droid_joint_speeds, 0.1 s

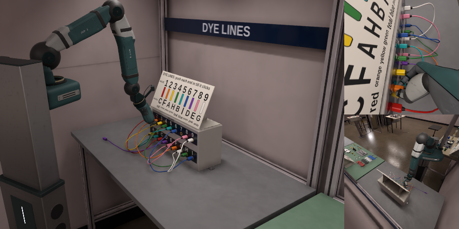R joints 27 55 119 -21 124, 513 -209 152, 81 15 -57, -43 -52 -74, 0, tips 10 39 123, 15 61 126, 7 45 63. Torso joints 904. Base. Camera -794 -1073 737, 81 47 -34, 50 -87 -1

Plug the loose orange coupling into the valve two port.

[0.02, -0.01, 0.08, -0.06, -0.02, 1.00, -0.008, -0.122, 0.035, -0.019, 0.125, 0.040, 0.000, -0.002, 0.017, 0.000, 0.000, 0.000, 0.00]
